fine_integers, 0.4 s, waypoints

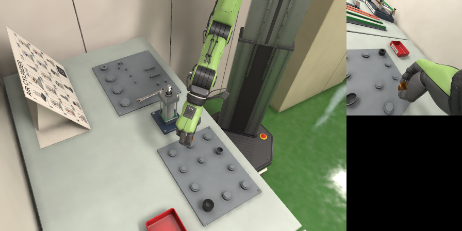R 569 -233 92, 1 2 -100, 97 -25 0, 16, tips 15 30 124, 23 61 125, 6 61 125, -10 41 61. Base. Camera 1123 -170 881, -62 -14 -77, -26 97 3
56887,-23285,9156,-24710,-19235,-301,1649,1475,2959,12400,2326,6110,12504,647,6106,12516,-1005,4135,6058,0,0,0

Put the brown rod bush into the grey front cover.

49745,-30859,21067,-28177,-14092,-936,146,1489,3323,12317,2375,6010,12530,569,5932,12503,-1003,4137,6049,8,-1,0
